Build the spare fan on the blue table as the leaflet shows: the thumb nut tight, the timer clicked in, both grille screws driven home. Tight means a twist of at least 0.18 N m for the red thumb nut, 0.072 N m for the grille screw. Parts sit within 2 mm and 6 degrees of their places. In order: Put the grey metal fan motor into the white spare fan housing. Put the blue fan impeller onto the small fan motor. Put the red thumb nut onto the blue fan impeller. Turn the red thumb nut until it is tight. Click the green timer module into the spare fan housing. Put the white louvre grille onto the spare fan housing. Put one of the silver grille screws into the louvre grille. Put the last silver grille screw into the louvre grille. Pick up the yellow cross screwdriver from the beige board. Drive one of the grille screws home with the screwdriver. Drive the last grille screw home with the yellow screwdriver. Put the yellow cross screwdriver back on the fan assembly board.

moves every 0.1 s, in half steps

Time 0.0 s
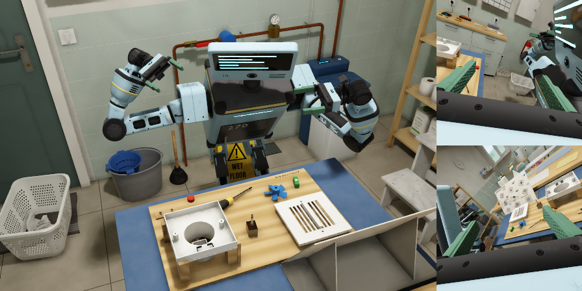C535 R455657574564507424429543444110e387717590 L569667547401506490489487599110e642733581

hold
R500498500 L500496500
R500490502e500490498 L500488502e504486504
R500478502e500478498 L500480502e507474509
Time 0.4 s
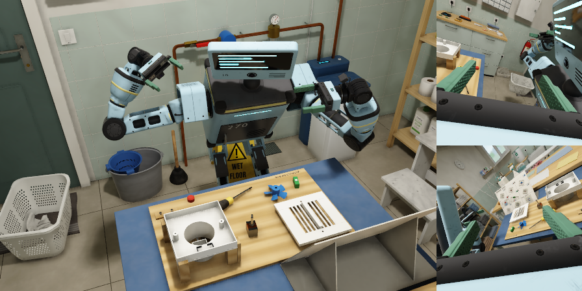C535 R455656574565507424429543444110e387716590 L569666548401506490489487599110e643732582

R498470502e500470500 L500470502e507464511
R498462500e500464502 L500462502e505456510
R500452500e498456502 L500452500e505448508
R500446502498500500500e498448504 L500444500498500500500e504442504
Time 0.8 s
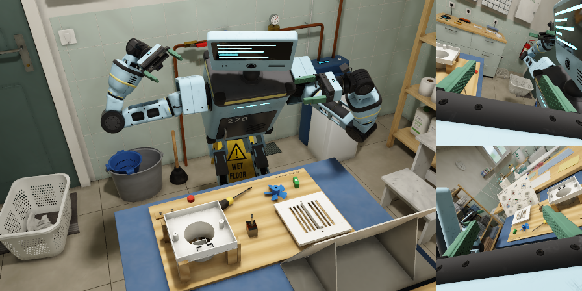C535 R455645575565506424429543444110e387708591 L569656548401506490490487599110e644722584

R500452502e498454504 L500452500e502448504
R500458500e498460504 L500458500e500454506
R500458500e498458504 L500456500e500454506
R500458500e500460502 L500458500e500454506
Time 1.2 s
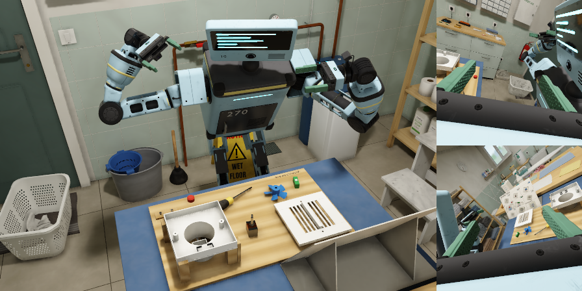C535 R455635575565506424429543443110e387698592 L569646548401506490490488599110e644711585

R498458502e500460502 L500458502e500454506
R498458500e500460504 L500456502e500454506
R500458500e500462504 L498458500e500454506
R500456502e500458504 L498456500e501452508
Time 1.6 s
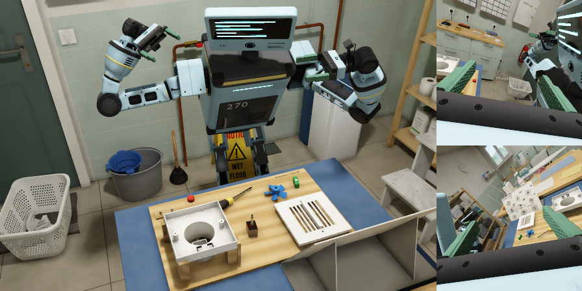C535 R454627575565506424429543443110e387689592 L568637548401506490490488599110e644701586

R500460502e500462502 L500460500e499456510
R498456502e500458502 L500454502e499450510
R498456502498502498500e500460504 L500454502e499450510
R500456502e500460504 L500456502e499450510
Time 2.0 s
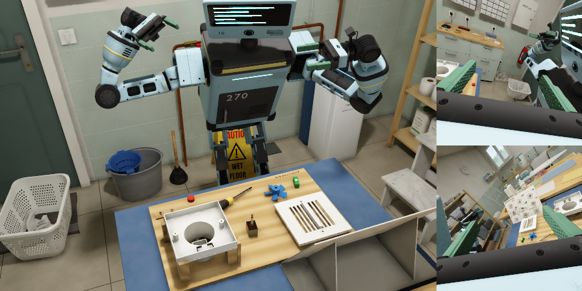C535 R454616576564505423429543443110e387679593 L568626549401506490490488599110e644690588

R500458502500500500500e500460504 L500458502498500498500e497452512
R498458500e500460504 L500458502e497450514
R498460500e500462506 L500458500e497452516
R500464500e502466506 L500462500e495456518
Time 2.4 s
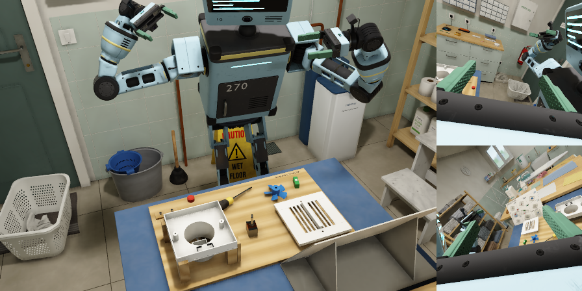C535 R454607576565505424430543443110e387671594 L568617549401506490489489599110e644679591

R500460500e502464506 L500460500e494452521
R500462498e503466508 L500464498e494452525
R500472494e504476506 L502476494502500502500e492460527
R501482492502500500500e506484504 L502486494e492470525
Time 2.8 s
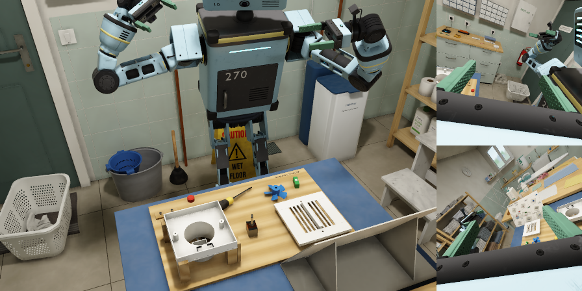C535 R454600575565505424430543443110e387664596 L569610549401506490490488599110e642669596

R501492492504500500500e504490502 L501496492504500500500e495484514
R502500494 L501504492
R500502498
hold
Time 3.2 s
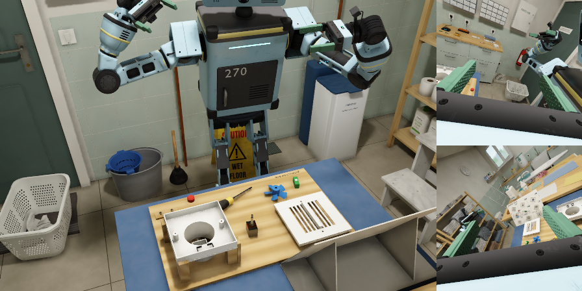C535 R455600574565507424430544444110e388663596 L569611547401506490490486599110e641668598

R498496504 L498494504
hold
B500499500
B502497500
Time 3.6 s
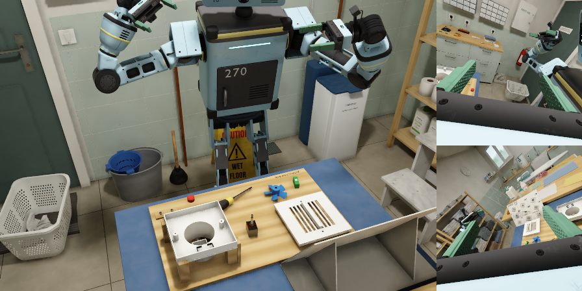C535 R455600574565507424430543444110e388663596 L569611547401506490490487599110e641668597

B505493500
B508488500
B511484500
B513481500
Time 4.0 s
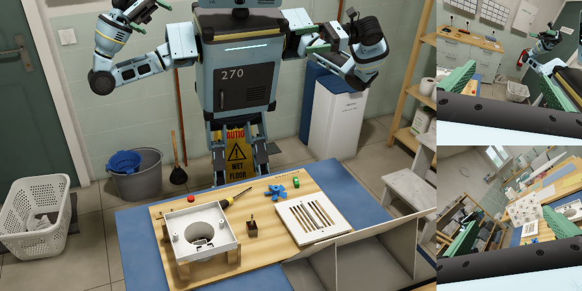C535 R450600569565506424430543444110e384663592 L564611542401506490490487599110e637668593

B516477501
B518474501
B520472500
B521469500
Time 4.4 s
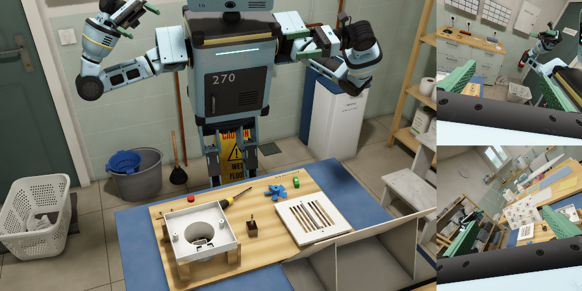C535 R441600558565506424430543444110e375663581 L555611532401506490489487599110e628668583

B522467501
B524465501
B525464500
B526463500
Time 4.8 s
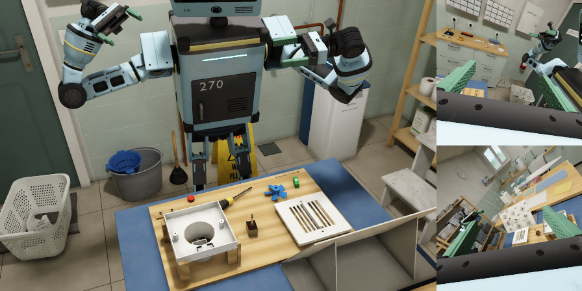C535 R428600545565506424430543444110e363663568 L542611518401506490489487599110e616667570

B526462501
B526462501
B525462500
B525463500
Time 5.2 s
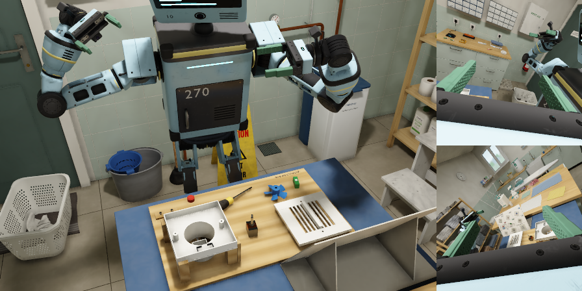C535 R416600531565506424430543443110e349663552 L530611505401506490489487599110e602667555

B524465501
B523467501
B521469500
B520471500
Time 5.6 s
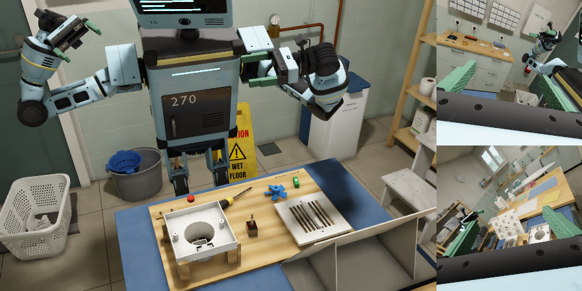C535 R404600518565506424430544443110e337663539 L518611491401506490489487599110e590667542

B518474500
B515478500
B513481500
B511484501
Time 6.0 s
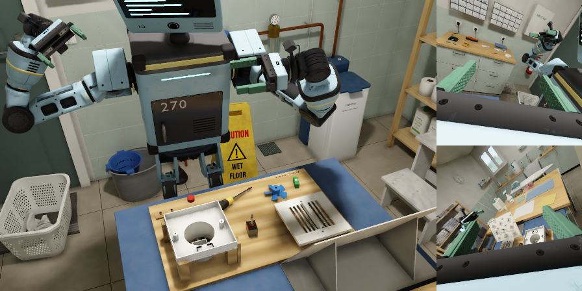C535 R396600508565506424430544443110e329663530 L510611482401506490489487599110e582667533

B508488501
B505492500
hold
hold
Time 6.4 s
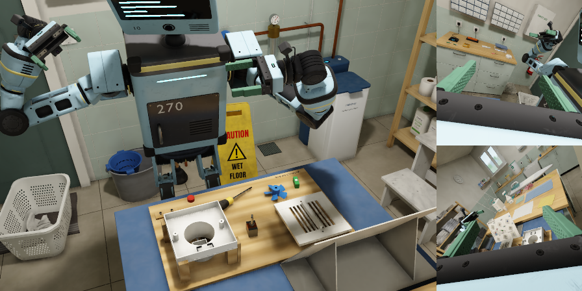C535 R392600505565506425430544443110e326663526 L507611479401506490489487598110e579667530

hold
hold
hold
hold
